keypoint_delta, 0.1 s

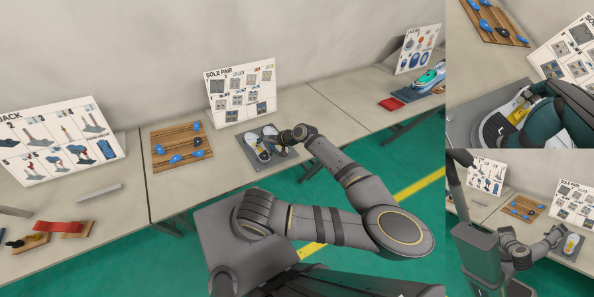R 195 577 402, -5 100 -5, -67 1 74, 56, tips 13 5 105, 18 73 105, 3 73 105. Base. Head -23 54. Camera 642, 0 81 58, 100 0 0

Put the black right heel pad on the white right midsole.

R459492523517500508499500503t500498500i500502500m500502500 B500500500
